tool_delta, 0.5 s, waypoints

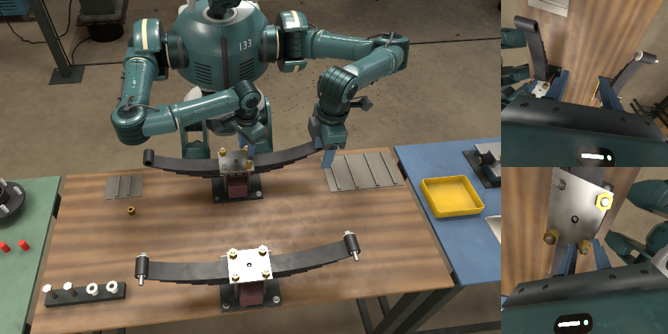R -4 859 784, 0 100 0, -64 0 77, 30. L 182 692 615, 0 100 0, 14 0 -99, 57. Base. Camera 1004, 1 77 64, 100 -1 0

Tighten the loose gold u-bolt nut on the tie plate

R500500500500500365500 L500500500500499501500 B499500500
